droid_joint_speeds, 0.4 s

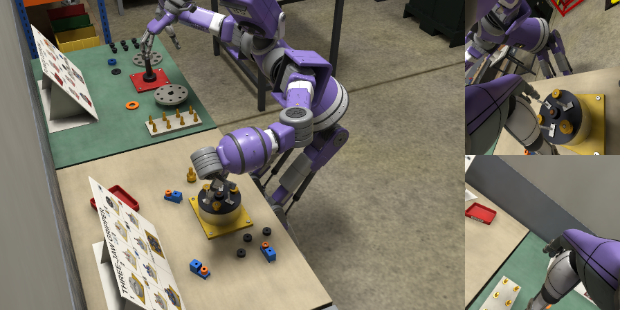R joints 132 47 -51 125 -94 115 -110, 422 -156 331, 0 0 -100, 100 0 0, 96, tips 15 -12 123, 21 106 124, 4 106 125, -13 107 122. L joints 138 62 -109 62 133 -111 -140, 471 401 155, 16 -19 -97, 77 64 0, 71, tips 15 12 123, 15 -106 124, 6 -43 75, -10 -40 66. Torso joints 357. Base. Camera 888 1447 1211, -32 -70 -64, -90 43 -2

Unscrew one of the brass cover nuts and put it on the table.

[0.00, 0.00, 0.00, 0.00, 0.00, 0.00, 0.00, 0.00, 0.000, 0.000, 0.000, 0.000, 0.000, 0.000, 0.000, 0.000, 0.000, 0.000, 0.000, 0.000, -0.05, 0.01, 0.00, 0.01, -0.01, 0.05, -0.02, 0.41, 0.000, -0.035, 0.005, -0.001, 0.020, 0.006, 0.000, 0.000, 0.000, 0.000, 0.000, 0.000, 0.000, 0.000, 0.000, 0.000]
